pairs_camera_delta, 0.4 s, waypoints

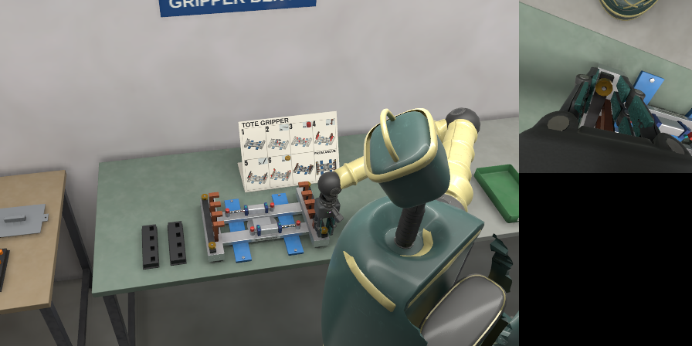R 241 207 1946, -1 73 68, -97 14 -17, 33. Base. Camera 1568, 2 -73 -68

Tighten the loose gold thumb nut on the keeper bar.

position x=+3 y=-20 z=-16 rotation rx=+0.2 ry=+0.1 rz=-0.4 | base forward=+0 left=+0 turn_left=+0.0
